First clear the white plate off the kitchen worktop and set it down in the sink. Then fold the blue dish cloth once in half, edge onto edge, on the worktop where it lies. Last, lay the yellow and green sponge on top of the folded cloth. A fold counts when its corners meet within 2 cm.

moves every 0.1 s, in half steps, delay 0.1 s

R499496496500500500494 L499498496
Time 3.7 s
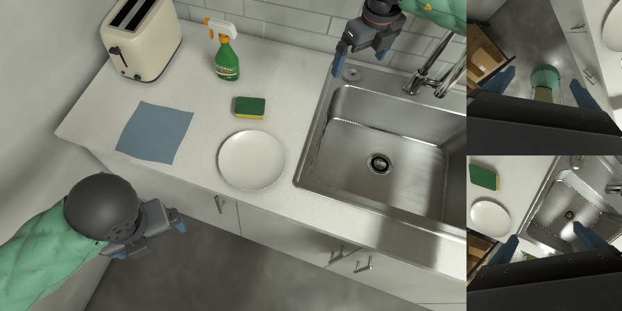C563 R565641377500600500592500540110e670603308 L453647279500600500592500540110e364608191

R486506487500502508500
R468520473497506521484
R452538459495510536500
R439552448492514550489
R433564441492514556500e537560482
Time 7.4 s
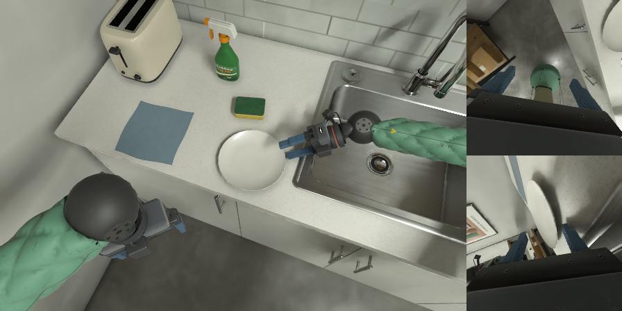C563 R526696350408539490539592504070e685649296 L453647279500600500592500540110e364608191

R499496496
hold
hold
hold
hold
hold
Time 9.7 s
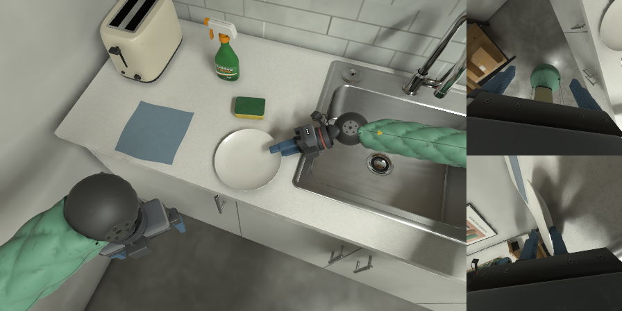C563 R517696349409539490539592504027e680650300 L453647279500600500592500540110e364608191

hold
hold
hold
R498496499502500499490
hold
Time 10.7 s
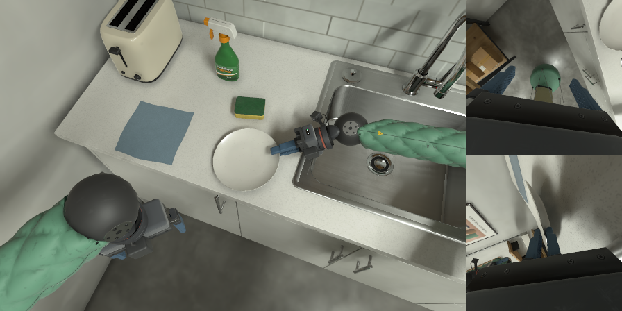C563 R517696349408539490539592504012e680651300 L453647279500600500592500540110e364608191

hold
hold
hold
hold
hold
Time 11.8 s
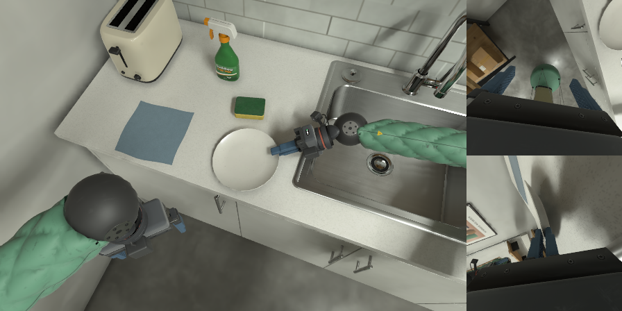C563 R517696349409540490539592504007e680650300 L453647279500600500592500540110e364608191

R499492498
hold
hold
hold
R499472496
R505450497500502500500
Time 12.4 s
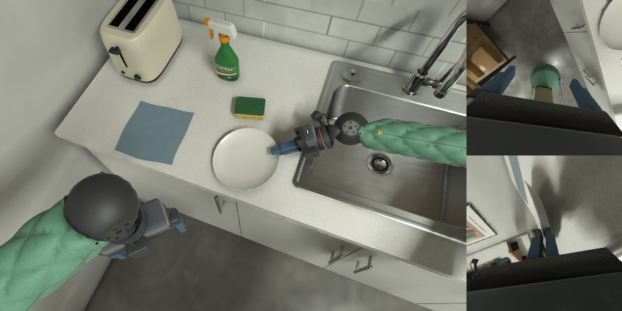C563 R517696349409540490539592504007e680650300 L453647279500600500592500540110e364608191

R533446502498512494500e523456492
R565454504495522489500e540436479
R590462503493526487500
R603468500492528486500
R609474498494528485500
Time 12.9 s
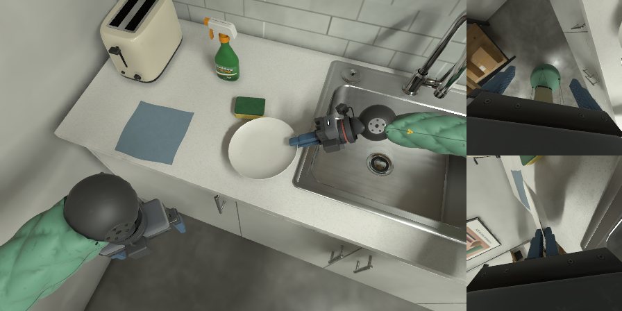C563 R533685350412548503547588493006e690636294 L453647278500600500592500540110e364608191

R606476495494526487500
R608482492495528489500
R610486492495528489500
R610492492496528491500
R611498491496528491500
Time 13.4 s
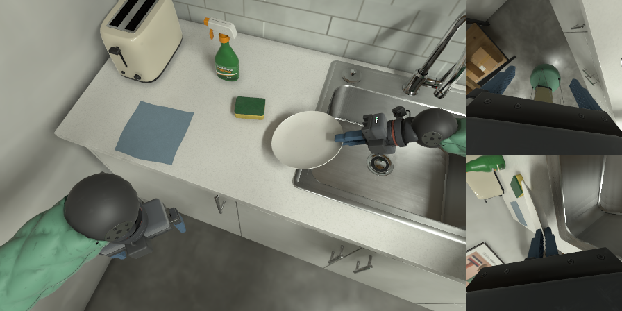C563 R562681350423559523554580475006e710627274 L453647279500600500592500540110e363608191

R610508492497528490500
R609518496497528490500
R606532501498530492500
R599544507498530492500
R588560514498530494500
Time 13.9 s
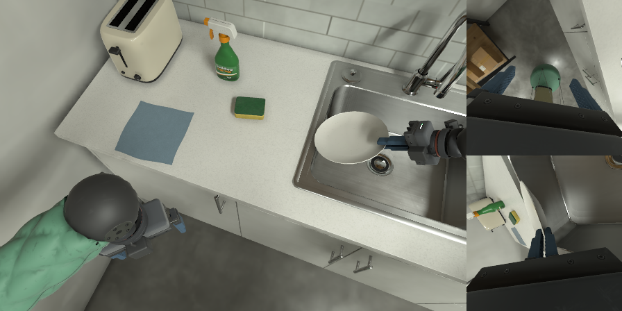C563 R592687350437567540552574458005e723626252 L453647278500600500592500540110e363608191

R575574519500528494500
R556586524500526494500
R541592529501524496500
R523586523501518498500
R510580514501510498500
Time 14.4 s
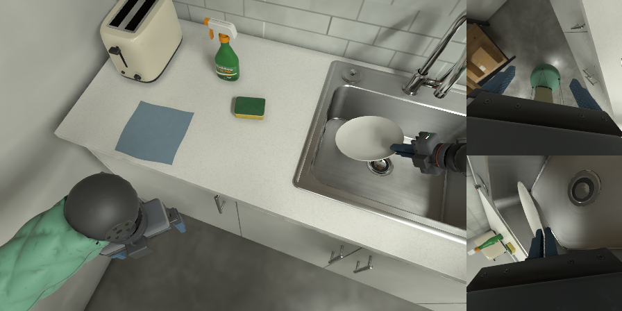C563 R609709357453571553545571445005e725626248 L453647279500600500592500540110e363608191

R502574506502504499500
R498570501
R499558496
R499546496
R499522496
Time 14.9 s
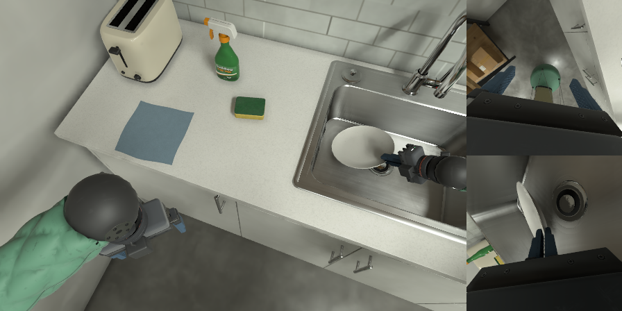C563 R609729358455571555544571444004e721630256 L453647279500600500592500540110e363608191

hold
hold
R498494499
hold
R499498498502500501500
R499502498
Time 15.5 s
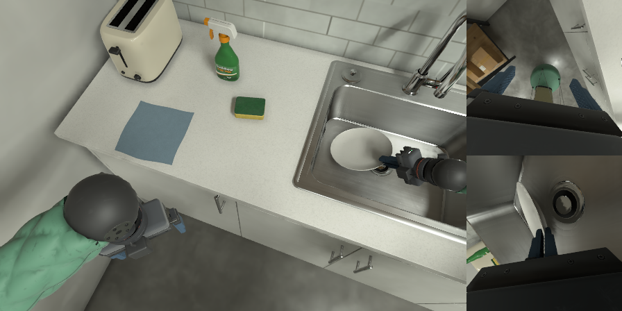C563 R609731358455571555544571444004e720631258 L453647278500600500592500540110e363608191

R499504498
R499504498
R499504498
R499502498
R499502498
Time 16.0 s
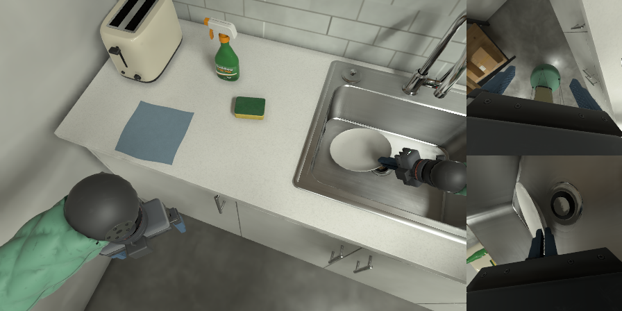C563 R609734358455571555543571444004e719631259 L453647279500600500592500540110e363608191

R499504498
R499504498
R499504496
R499504496
R499494498
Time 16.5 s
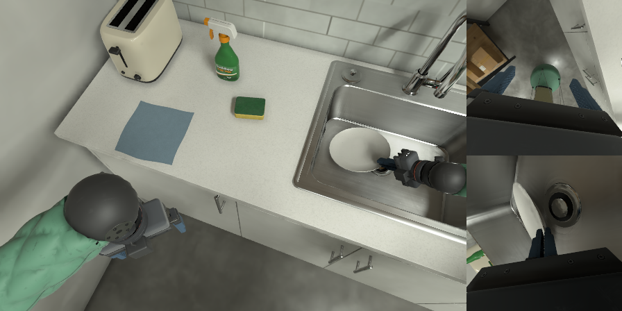C563 R609736358455570555543571445004e719632260 L453647279500600500592500540110e363608191

R499492498
hold
hold
hold
hold
R498496499502500499512
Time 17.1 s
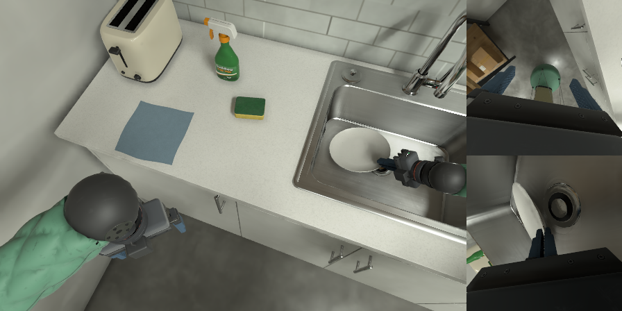C563 R609736358455570555543571445003e719632260 L453647279500600500592500540110e363608191

R494498502500500500528 L498500501
R493498504500500500500 L492508519500504500500
R495498505500500500539 L486518541500510500500
R495498505 L480528565500514500500
R495498503500500500515 L474534581500518500494
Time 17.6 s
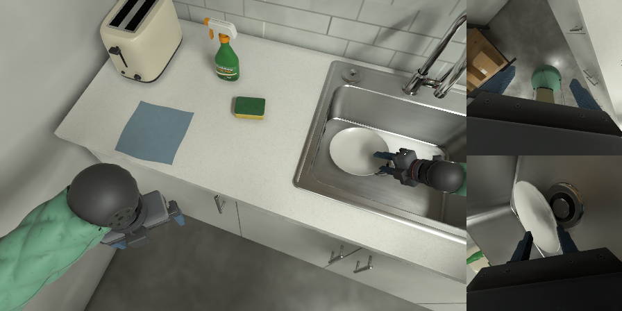C563 R608736360455571555544571444048e718632261 L451650285500600499593500536110e364610193

R495498503 L470536591502520499500e523518554
R494498502502500499516 L471536594502520499490
R494496502 L471532593502520499500
L471534594502520501496
R506494490 L469534595502518501500e533516562
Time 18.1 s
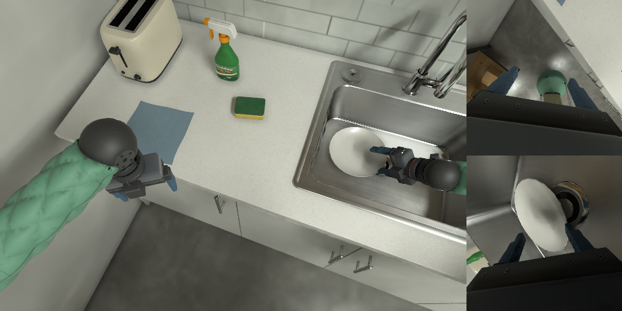C563 R607736361455570555544571445080e717633262 L443661310500600499598500518096e369615206

R515486477 L469534595502518501496
R519472470 L471534594502518499500
R519458470 L473538592502520499497
R513438480500500500500e505496488 L470538591502520501500e547522568
R507420486e505494488 L471542593502518501500e552520571
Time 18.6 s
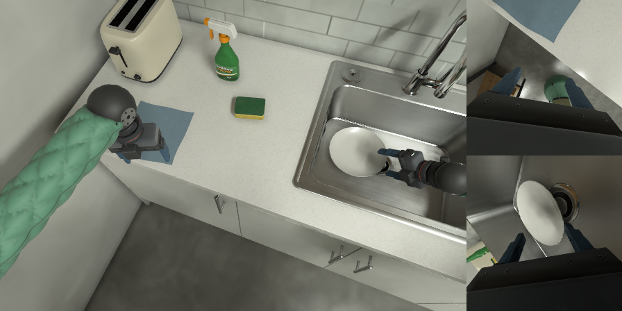C563 R611730356456570555544571445080e721630256 L436671336501600499600499501089e378620221

R502402493e513484472 L471546593502518501500e556524572
R501392496e513486472 L472548590502518501500e560528571
R496384493e512488474 L472552588502518499500e564532572
R493388487e509492479 L474554583502518499500e570534570
R489396476 L475558577502516501500e572534568
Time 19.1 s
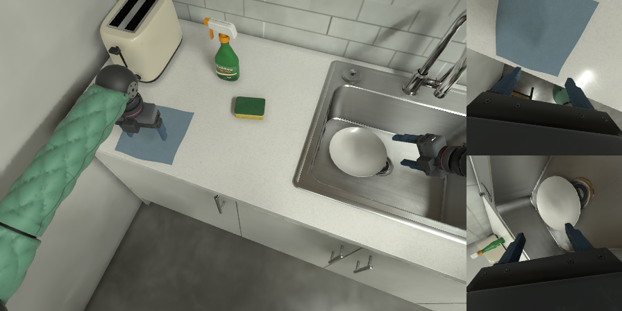C563 R612703354456570555544571445080e726625245 L428685361501600499599499484089e391625237

R485412465e506494484 L479556570502514501500
R485450458 L483546554502512501500
R484482463 L487530537502510501500
R489502476 L492518517
R495498489 L497502505
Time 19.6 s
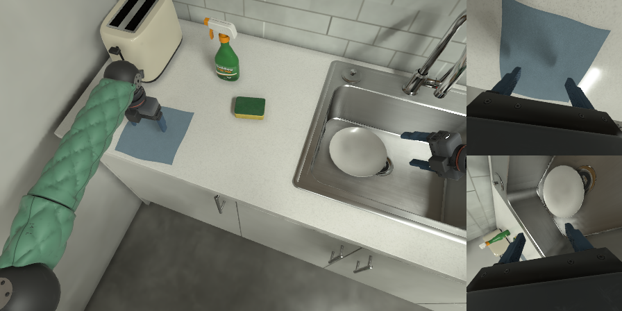C563 R608689346456570555544571445080e729623238 L424698376500600499596499473089e405631250

L498496499
hold
hold
hold
R498498499 L498496494
R498498499 L496494493
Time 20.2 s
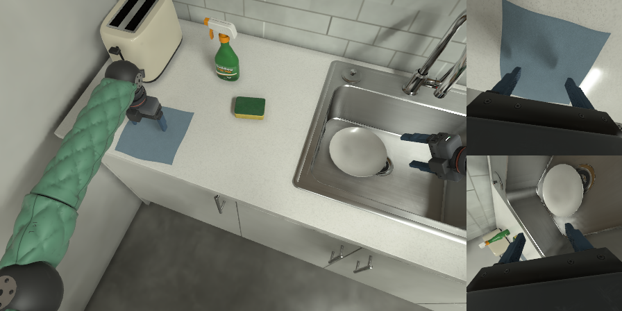C563 R608690346456570555543571445080e729623237 L424698377500600500596500472089e406632251

R498498499
hold
hold
L501500498
L501510498
L501524498502502499500
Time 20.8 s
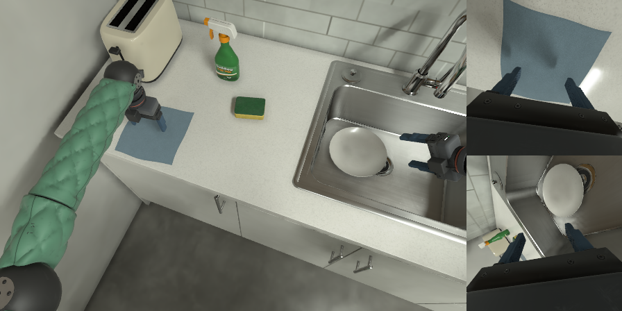C563 R608690346455570555544571445080e729623238 L424698376500600500596500473089e405632250

L501528498
L501526498
L501520498
L501516498
L501510498
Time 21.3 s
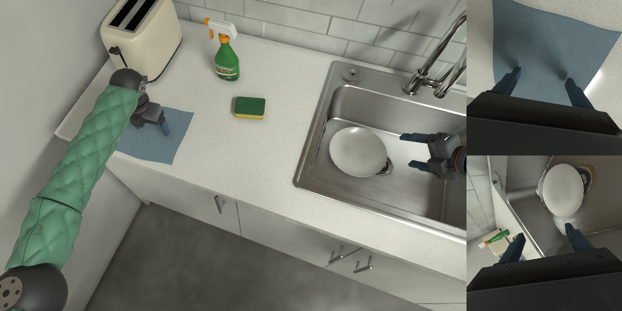C563 R608690346455570555544571445080e729623238 L424705376500600500596500472089e406636250

hold
hold
L499498496500500500497
hold
hold
L501498498
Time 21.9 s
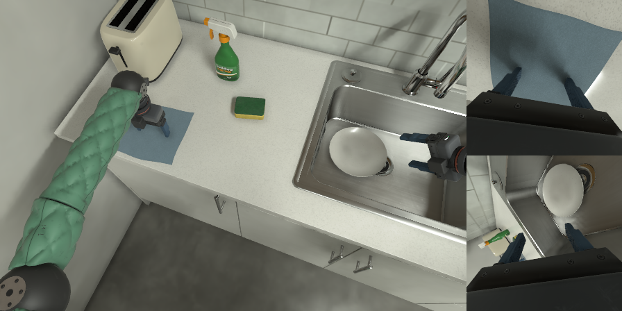C563 R608690346455570555544571445080e729623238 L424706376500600500596500472086e406637250

hold
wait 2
L499498496500500500503
hold
hold
L499498496500500500497
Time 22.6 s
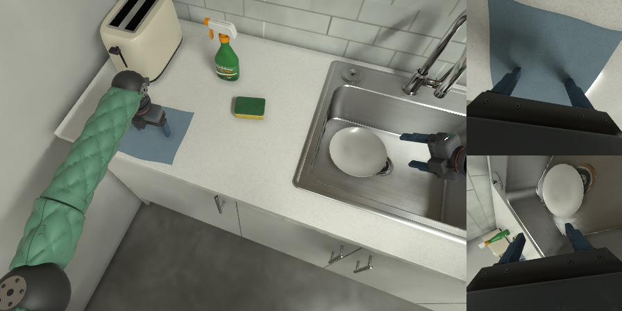C563 R608690346455570555544571445080e729623238 L424706376500600500596500472089e406637251

L499500496
L499502498500500500490
L499504498500500500490
L499504496500500500490
L499504496500500500490
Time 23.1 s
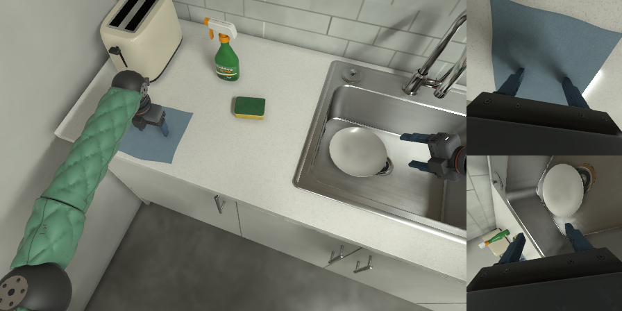C563 R608690346455570555544571445080e729623238 L424707376500600500596500472068e407637251

L499504496500500500490
L499504498500500500490
L499504496502500499490
L499504496502500499490
L499504496500500500490
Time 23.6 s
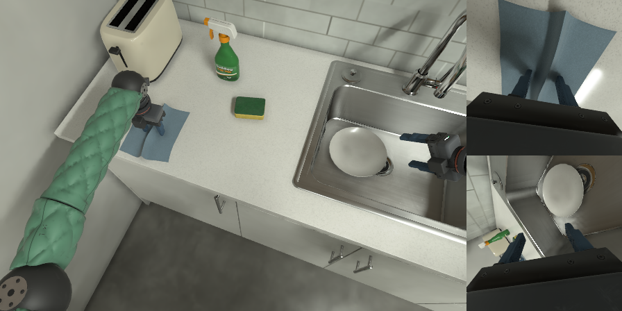C563 R608690346455570555544571445080e729623238 L424707376500600501596500472048e406637251

L499504496500500500490
L499504496500500500490
L499504496500500500490
L499504498500500500490
L499504498500502500490
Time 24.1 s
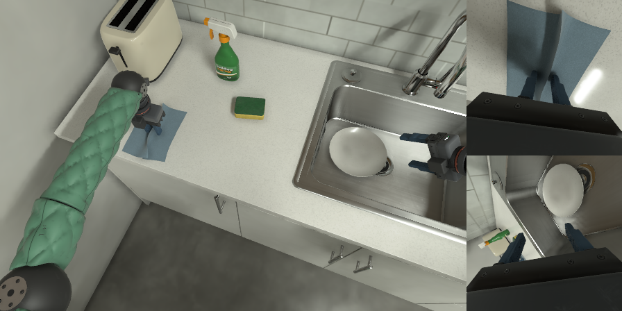C563 R608690346455570555544571445080e729623238 L424707376500600500596500472021e406637251

L499504496500502500490
L499504496500500500490
L499504496500500500494
L499504496500500500494
hold
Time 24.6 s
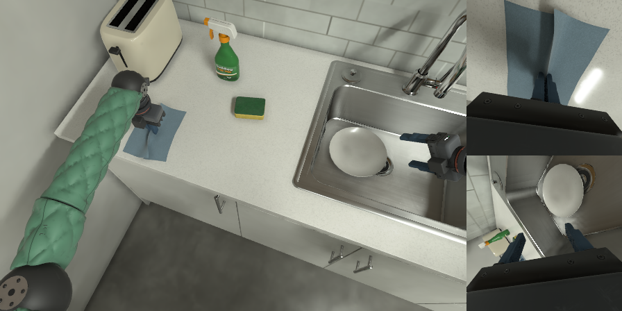C563 R608690346455570555544571445080e729623238 L424707376500600500596500471003e407637251

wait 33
L497478497
L493458498
L488440501
L482436501
L470434504
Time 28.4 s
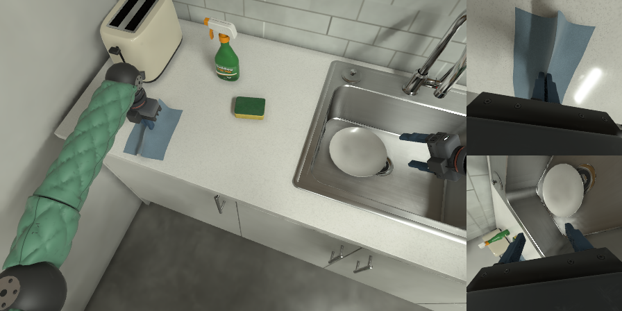C563 R608690346455570555544571445080e729623238 L423698377500600500596500471003e406634250

L463444508e525476518
L461456508e531480523
Re494500516 L465466507
L480482503
L493496498
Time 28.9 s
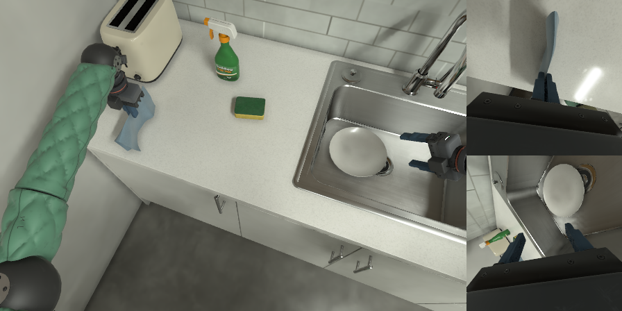C563 R608690346455570555544571445080e729622238 L414687380500600500596500471003e407627252

hold
hold
hold
L499498496
hold
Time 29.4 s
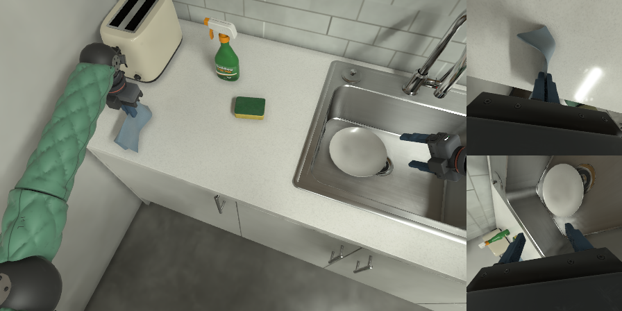C563 R608690346455570555544571445080e729623238 L414686380500600500596500471003e407628252

hold
hold
hold
hold
hold
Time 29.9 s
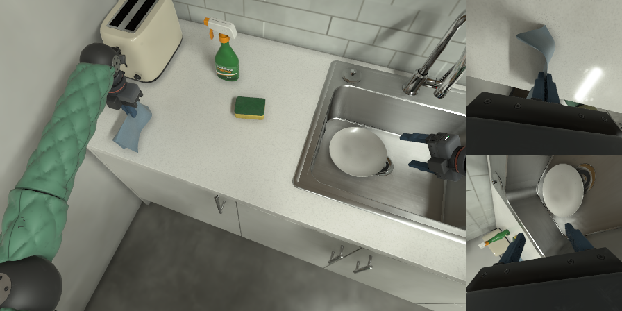C563 R608690346455570555544571445080e729623238 L414687380500600500596500471003e407628252

hold
L522500490e515500509
Re494504516 L545504484
L556510479503500503500
L561516480504500507500
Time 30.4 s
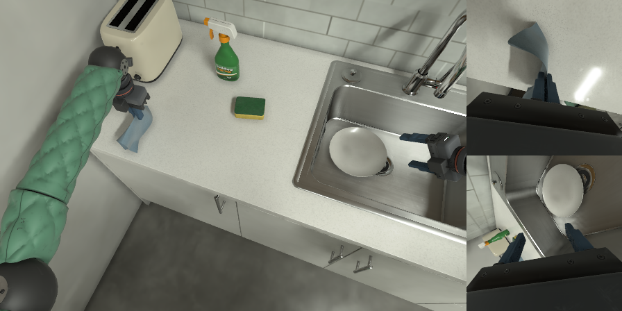C563 R608690346455570555544571445080e729624237 L420688378499600500596501471003e406627251

L556532477504500515500
L555532481507500525500
L547532483512500536500
L540528485514500546500
L532522487515500550500
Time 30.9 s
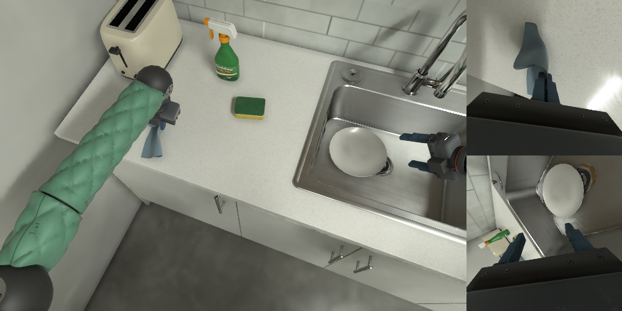C563 R608690346455570555544571445080e729623238 L434696373476597508593525472003e404627250

L528520488516500552500
L524518489516500552500
L522514490516500552500
L518508491514500544500
L513506493511498532500
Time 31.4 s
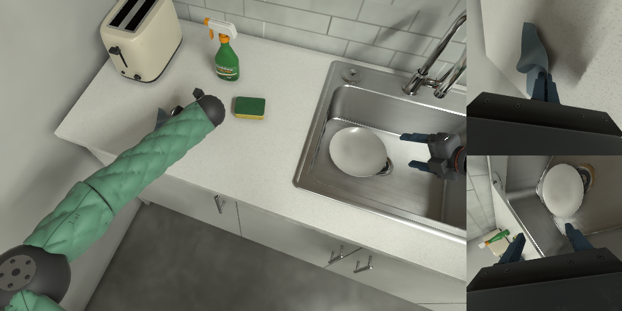C563 R608690346455570555544571445080e729623238 L441702371435573520570568479003e412623256

L509502494505500519500e537502523
hold
hold
hold
hold
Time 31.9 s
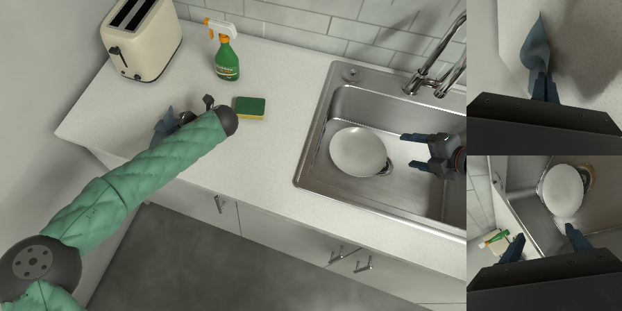C563 R608690346455570555544571445080e729623238 L443702371427564522562577481003e417622259

L499498498
hold
hold
hold
hold
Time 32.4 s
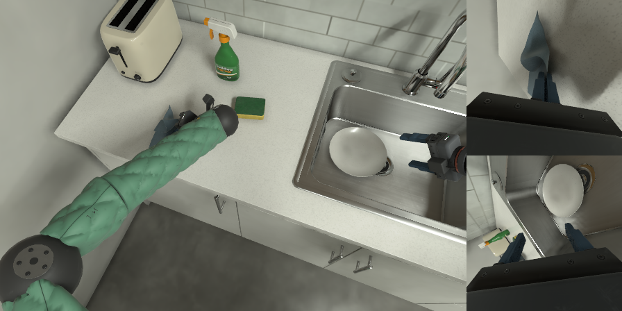C563 R608690346455570555544571445080e729623238 L443703371427564522562576481003e417622259

hold
hold
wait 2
L499496498502500499509
hold
L501494496500500500517
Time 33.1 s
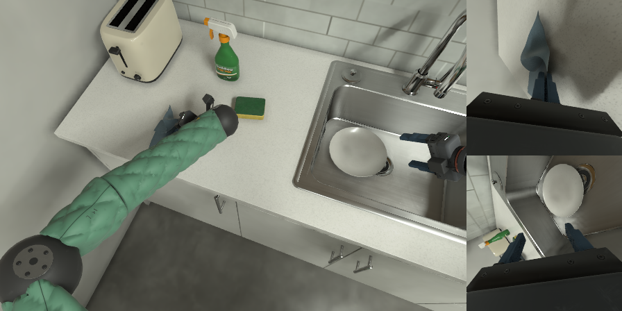C563 R608690346455570555544571445080e729623238 L443703371427564522562576482003e417622259

L503492495
L507490494
L518490491
L532490487
L540486485499500498500
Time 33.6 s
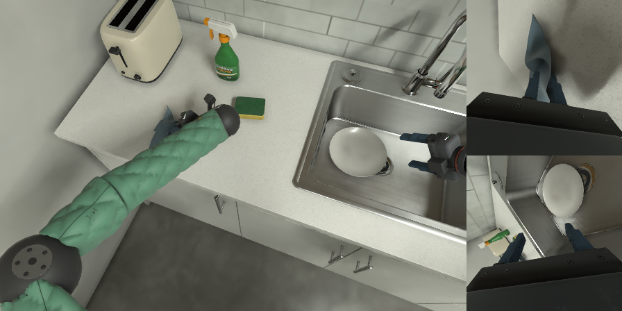C563 R608690346455570555544571445080e729623238 L445701370427564522562576482020e417621259

L538478486498498492509
L528458488494498479500
L516444492489500466520e485490491
L492446502486500456500e475496484
R497496497 L473464513485500452512e477512485
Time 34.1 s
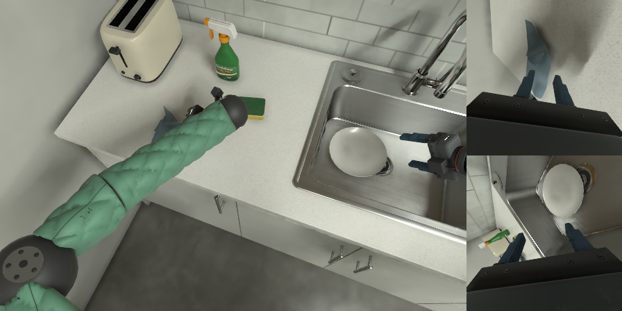C563 R608690346455570555544571445080e729623238 L454693368437575519572566479040e415618258

L456480522485500450500
L451484527487500450511
L447486528487500450500
R501498496 L450488523487500452507
R501496496 L456488520489500459500
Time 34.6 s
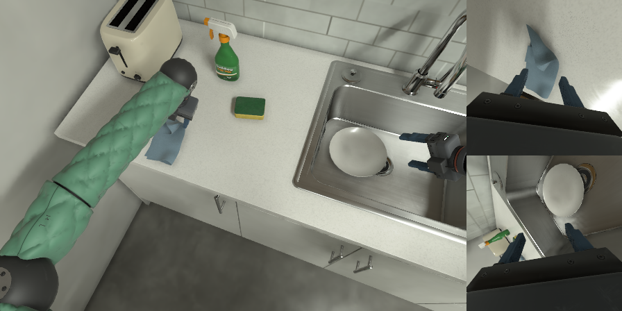C563 R608690346456570555544571445080e729623238 L444688374477597507593524473063e408623253

L467490515491500467500
L483492507495500483500
L494496500498500494500
hold
L499496496
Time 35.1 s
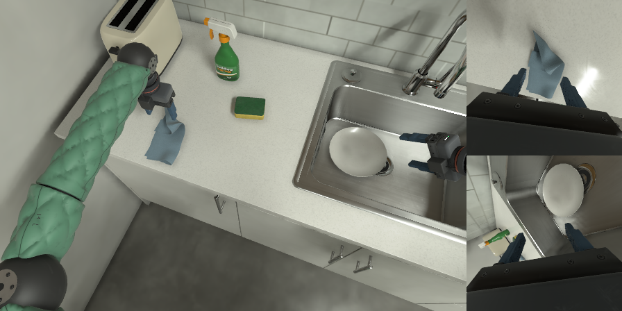C563 R608690346455570555544571445080e729623238 L436686378501600500596499472070e409628253

hold
hold
L497498495500516500496
L495500495501532502487e518502512
L490502494502550501500
L490502492502564501485
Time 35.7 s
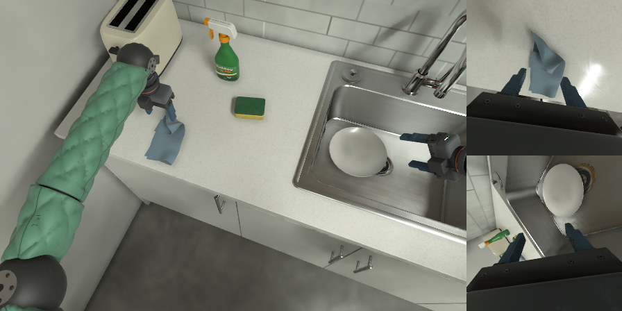C563 R608690346455570555544571445080e729623238 L436686378500600500592500461062e408628253

L487506489502570501500e505508505
L487502491502574501491e505504505
Re496508516 L487502491502576501500e505506505
L489502490500576500490e510510508
L487502491502576499500e508510508
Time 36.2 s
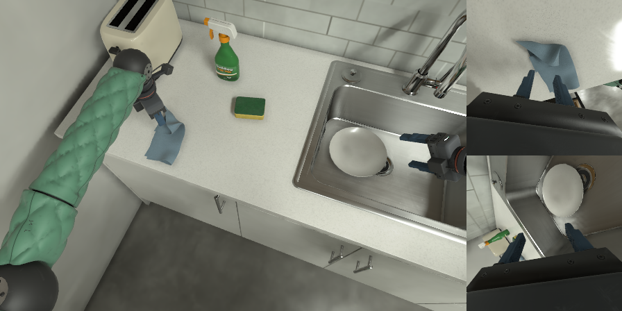C563 R608690346456570555544571445080e729624237 L433688376499600502550502413038e405628250

L487508491502576501491e507516504
Re496508516 L487506491502574501500e505508503
L490508492502568501500
L490528494502548501500
L495548495500528500500
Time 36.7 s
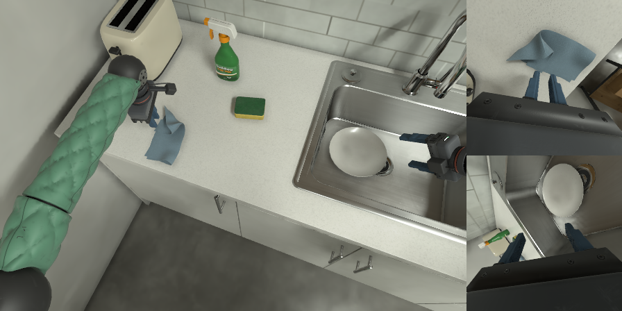C563 R608690346455570555544571445080e729623238 L430691375500600503483503401019e402629248

L497558495500512500500
L499550496500504500497
L499536496
L499526496
L501512496
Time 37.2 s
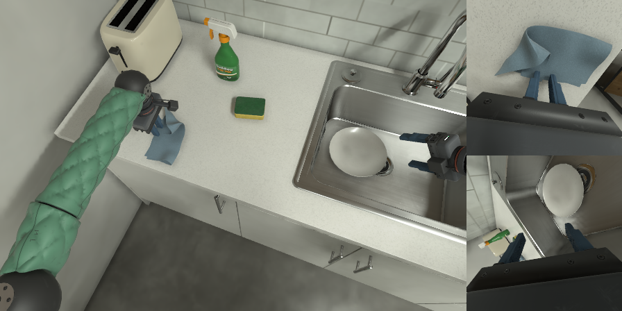C563 R608690346455570555544571445080e729623238 L429703375501600503471503404016e403637248

L501502498
hold
hold
hold
hold
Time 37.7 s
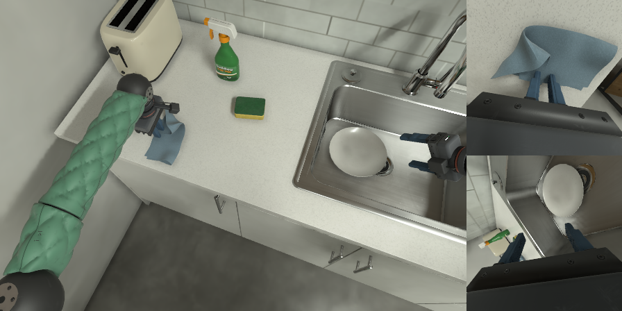C563 R608690346455570555544571445080e729623238 L429705375501600503471503404016e403638248

hold
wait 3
L499498496502498499500
L499500496
L499502496
L499500498500500500507
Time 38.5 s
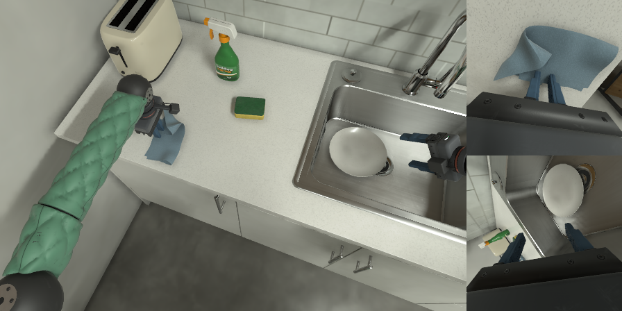C563 R608690346455570555544571445080e729623238 L429706374501600504472504404016e403638248

L501502502
L501502504498500501513
L501500504
L501500504498500501506
L501500504
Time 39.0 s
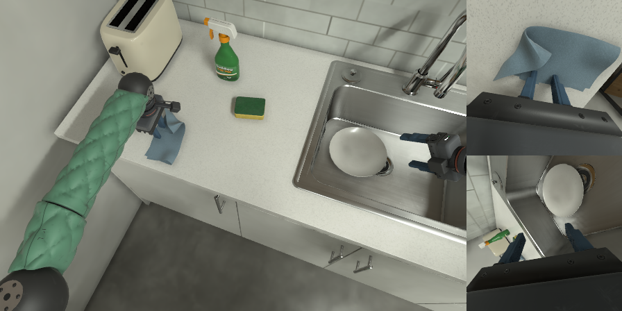C563 R608690346455570555544571445080e729623238 L430706376501600503472503404034e405638249

L501500504500500500507
L501500502
L501500502500500500506
L501500504
L501500504
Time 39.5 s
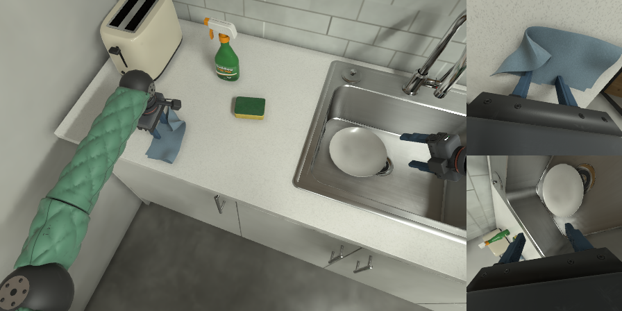C563 R608690346455570555544571445080e729623238 L430706377501600502472502404047e407638251

hold
hold
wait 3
L499490496500500500497
L498484494500500500490
L495484483498500501490
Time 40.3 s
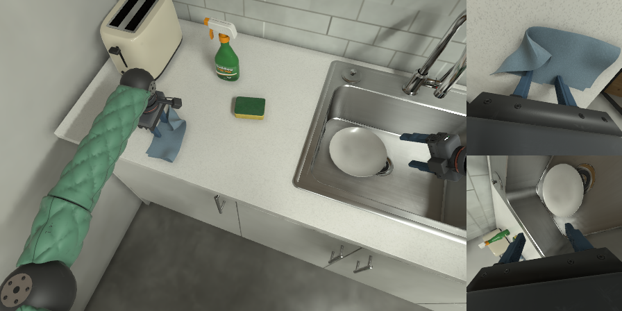C563 R608690346455570555544571445080e729623238 L431705378501600502471502404037e408638252

L494490469496500501478
L496500470
L496508478
hold
L499500496
